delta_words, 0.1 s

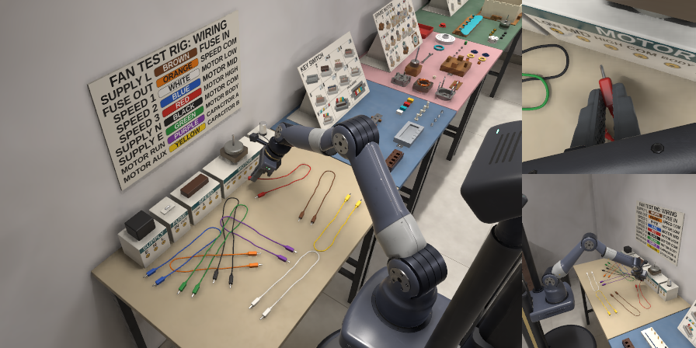R -27 1041 1104, -50 87 3, 7 0 100, 11. Base. Camera 1906, 0 68 73, 100 0 0

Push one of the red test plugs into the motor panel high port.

R left 1 near 1 cw 22 close 11 B500500500
